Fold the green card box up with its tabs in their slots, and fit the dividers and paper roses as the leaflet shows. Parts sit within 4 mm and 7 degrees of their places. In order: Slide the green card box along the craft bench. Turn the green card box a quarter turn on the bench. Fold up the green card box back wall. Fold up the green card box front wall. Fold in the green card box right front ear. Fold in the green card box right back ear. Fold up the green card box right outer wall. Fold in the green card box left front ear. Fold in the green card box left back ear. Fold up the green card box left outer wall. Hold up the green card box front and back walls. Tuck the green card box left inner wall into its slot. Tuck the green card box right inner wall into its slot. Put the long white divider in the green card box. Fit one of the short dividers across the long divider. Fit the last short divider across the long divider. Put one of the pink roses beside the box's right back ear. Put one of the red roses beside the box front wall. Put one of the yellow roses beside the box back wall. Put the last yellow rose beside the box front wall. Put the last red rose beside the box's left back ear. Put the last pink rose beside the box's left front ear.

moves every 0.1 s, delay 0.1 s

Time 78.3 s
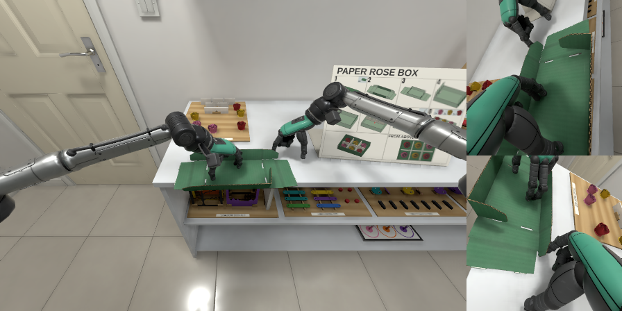C542 R548596358505599486404509527057t515498625i515596625m506544574r490540566l478539559e593541283 L494599343499600504420501440079t515500624i523406625m506407625r490460566l478461559e404549281 E500527

R491497472503485502500e517498488 Lt501500501
R479497476505488501500e512496491
R470498483506491501500e505498496 Lt501500501
R465501493505495500500
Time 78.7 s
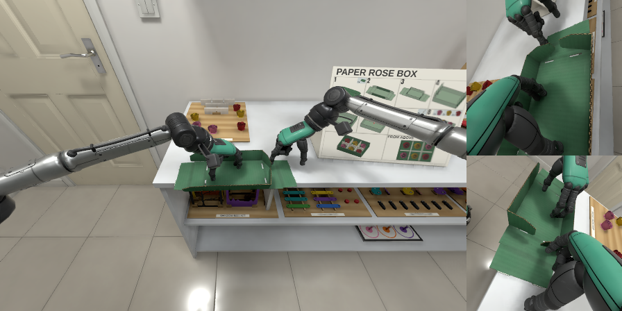C542 R542596348506600494401506508057t515498625i515596625m506544574r490540566l478539559e600541279 L494600343499600504420501440079t515500624i523406625m506406625r490460566l478461559e404550281 E500527

R465502503504499500500i501500500
R471503511 Lt501500500
R480504514
R488503512
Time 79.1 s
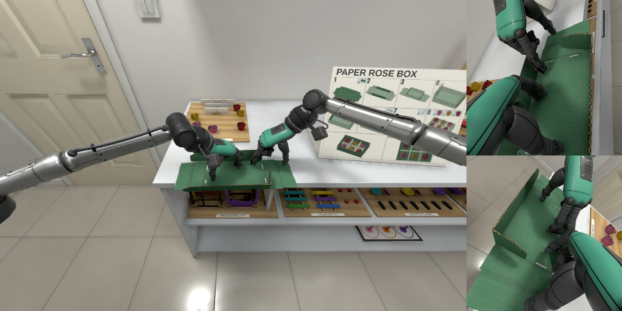C542 R529597350506600499400506506056t515498625i516595625m506544574r490540566l478539559e595541282 L494600343499600504420501440079t515500624i523406625m506406625r490460566l478461559e404549281 E500527

R494499507
R499491502
R502481498i499500500
R504472496e508486496
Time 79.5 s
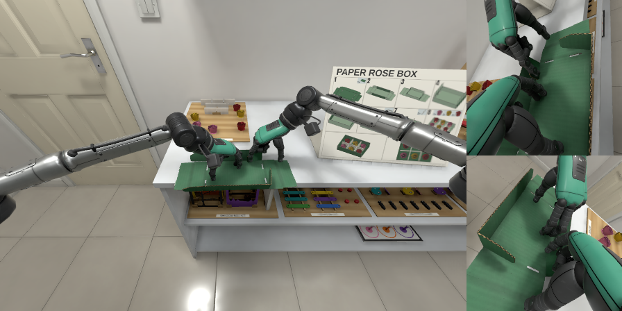C542 R527596353506600499400506506057t515498625i516596625m506544574r490540566l478539559e591541284 L494600343499600504420501440079t515500624i523406625m506407625r490460566l478461559e404549281 E500527

R505470495e508484496
R503480497500500500500
hold
hold
